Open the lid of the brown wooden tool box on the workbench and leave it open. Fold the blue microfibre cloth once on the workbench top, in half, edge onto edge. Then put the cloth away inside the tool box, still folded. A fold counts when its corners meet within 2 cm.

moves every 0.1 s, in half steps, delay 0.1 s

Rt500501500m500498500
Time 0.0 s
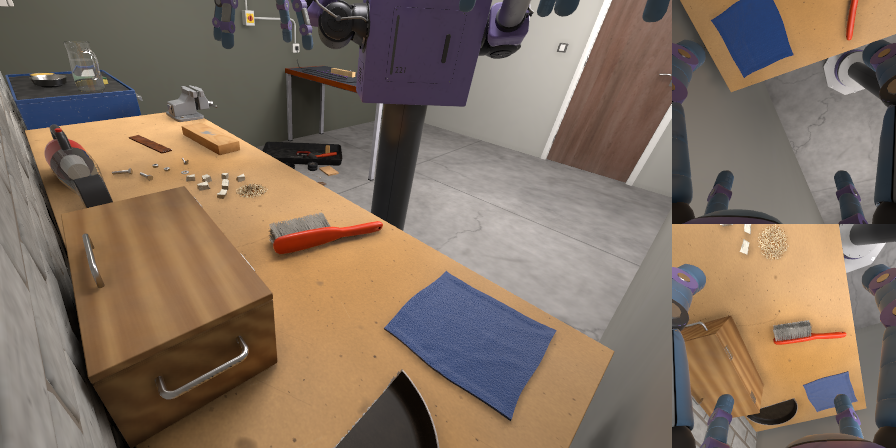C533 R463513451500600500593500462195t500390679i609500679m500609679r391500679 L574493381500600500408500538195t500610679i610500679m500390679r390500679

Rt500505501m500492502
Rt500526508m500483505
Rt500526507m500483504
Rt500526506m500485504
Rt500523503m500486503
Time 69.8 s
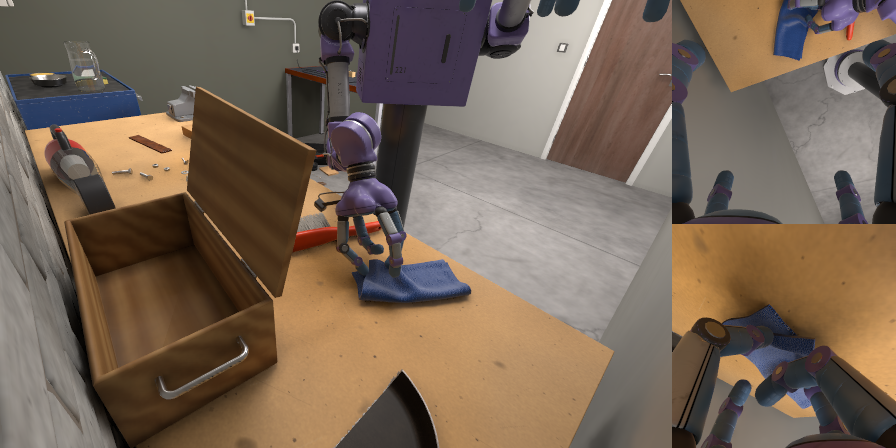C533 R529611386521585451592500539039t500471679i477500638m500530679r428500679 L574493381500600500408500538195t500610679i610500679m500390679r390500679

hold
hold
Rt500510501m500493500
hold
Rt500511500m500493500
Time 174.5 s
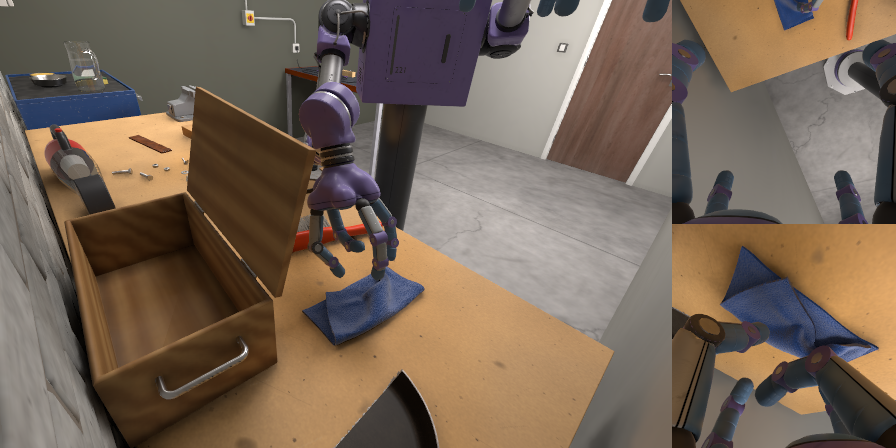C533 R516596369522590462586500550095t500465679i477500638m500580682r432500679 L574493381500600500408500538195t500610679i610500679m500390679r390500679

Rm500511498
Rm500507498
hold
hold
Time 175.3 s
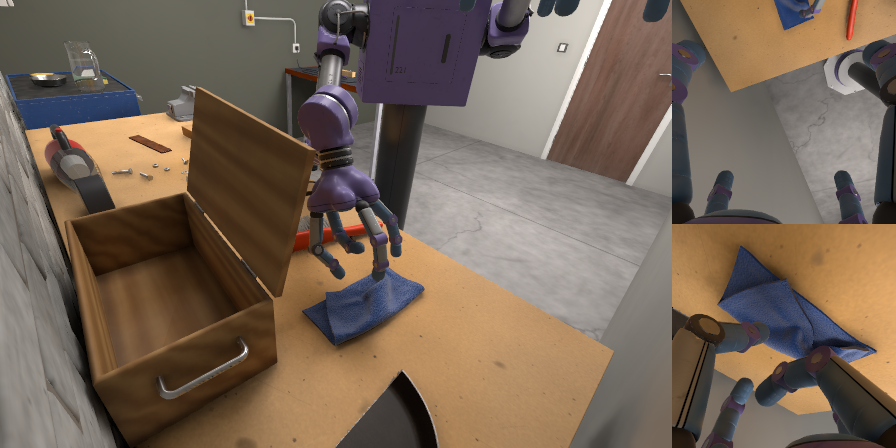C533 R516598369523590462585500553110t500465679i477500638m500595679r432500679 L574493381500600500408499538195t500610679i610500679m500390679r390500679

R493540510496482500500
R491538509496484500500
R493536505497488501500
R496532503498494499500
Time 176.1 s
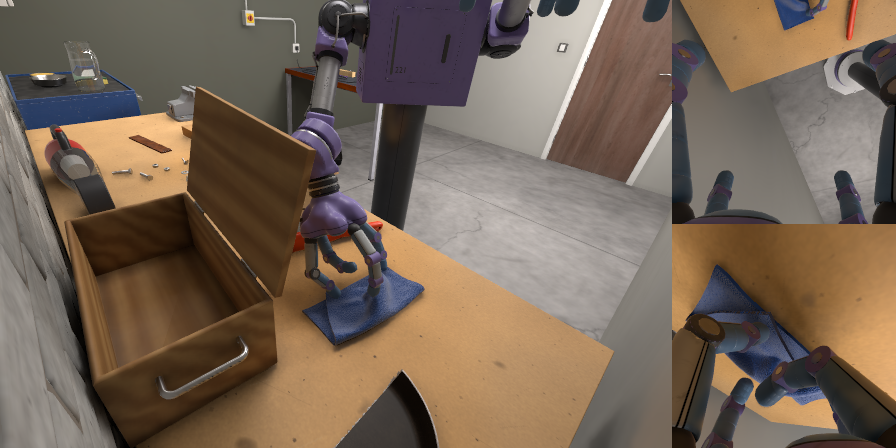C533 R514612372529588463576502565110t500465679i477500638m500595679r432500679 L574493381500600500408499538195t500610679i610500679m500390679r390500679

hold
Rt500487499
hold
Rt500485500
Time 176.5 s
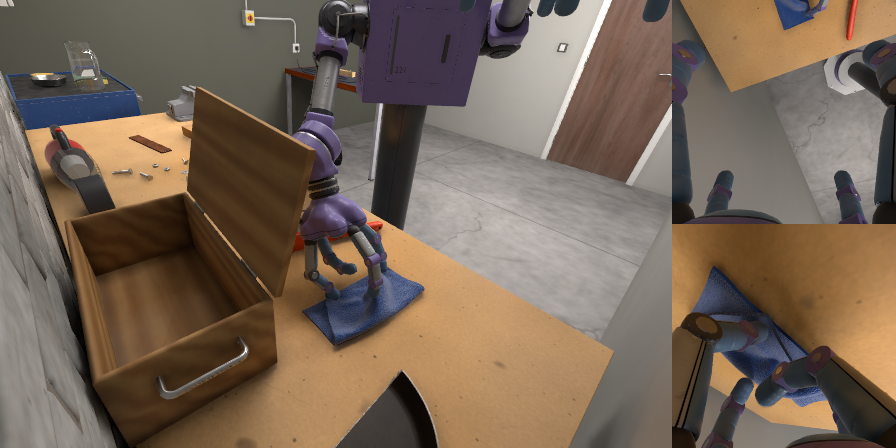C533 R514612372529588463576502565115t500460679i477500638m499595679r432500679 L574493381500600500408500538195t500610679i610500679m500390679r390500679

R500502500t500484501
hold
hold
hold
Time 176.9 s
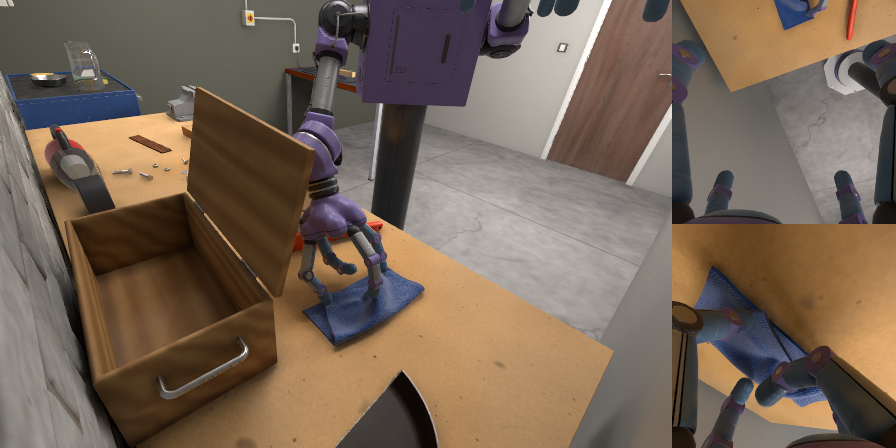C533 R514612372529588463576502565132t500443679i477500638m499595679r432500679 L574493381500600500408500538195t500610679i610500679m500390679r390500679

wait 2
Rt500513502
hold
Rt500514501
Rt500517498
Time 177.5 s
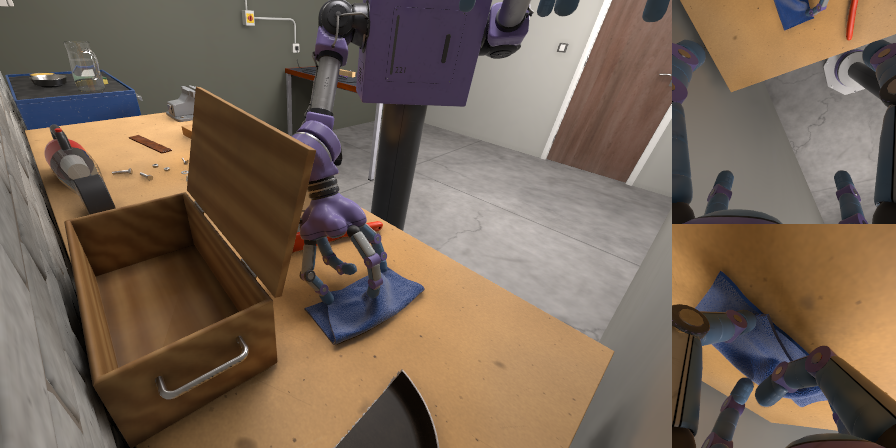C533 R514612372529588463576502565125t500450681i477500638m499595679r432500679 L574493381500600500408500538195t500610679i610500679m500390679r390500679

Rt500514498
hold
hold
hold
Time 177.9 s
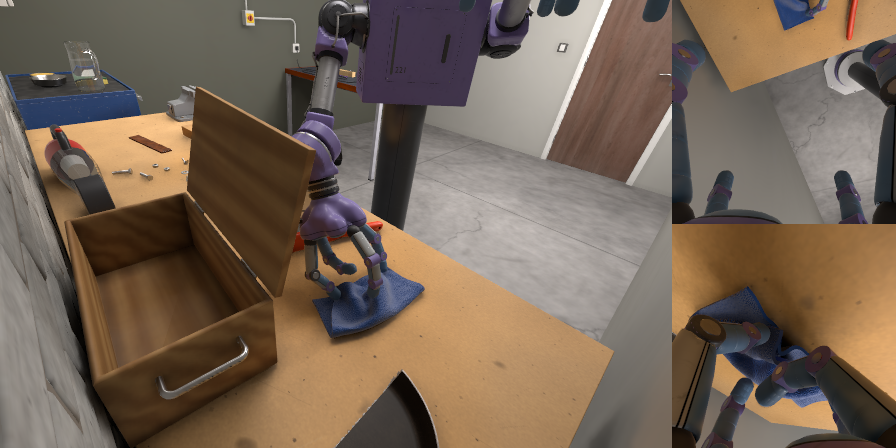C533 R514612372529588463576502565109t500467679i477500638m499595679r432500679 L574493381500600500408500538195t500610679i610500679m500390679r390500679

hold
R500504500
R500504500500498500500
hold
R500504500
hold
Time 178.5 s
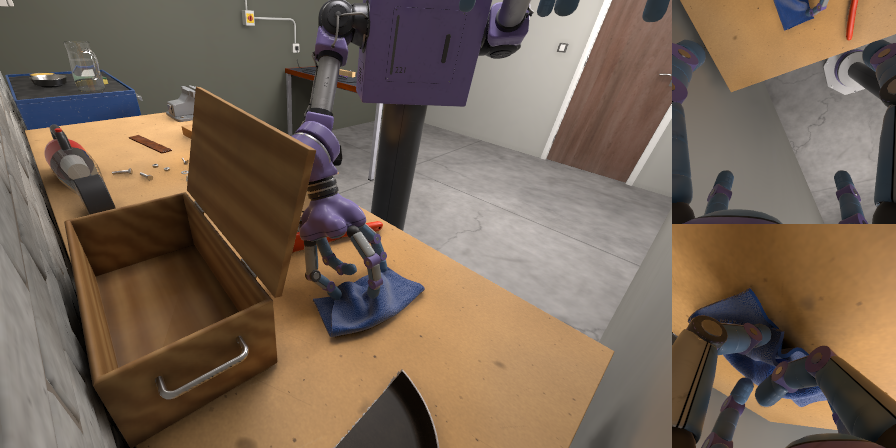C533 R514612372530588464575502566108t500467679i477500638m499595679r432500679 L574493381500600500408500538195t500610679i610500679m500390679r390500679

hold
Rt500487499
hold
Rt500486500
Rt500486501
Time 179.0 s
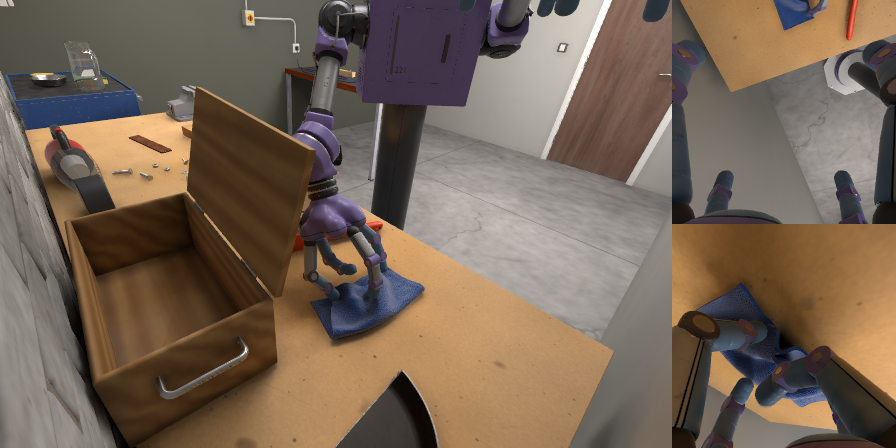C533 R514613372530588464575502566116t500459678i477500638m499595679r432500679 L574493381500600500408500538195t500610679i610500679m500390679r390500679

Rt500490501
hold
hold
hold
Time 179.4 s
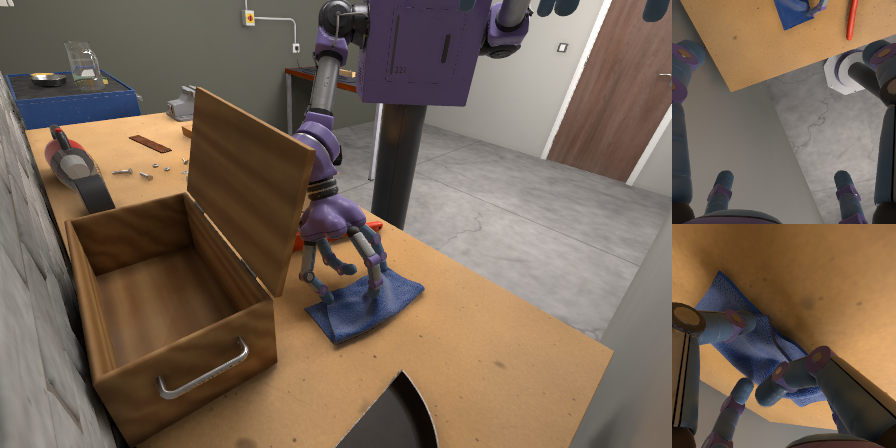C533 R514613372530588464575502566128t500447679i477500638m499595679r432500679 L574493381500600500408500538195t500610679i610500679m500390679r390500679

hold
R514502498
R526502497
R538502496
R542504496
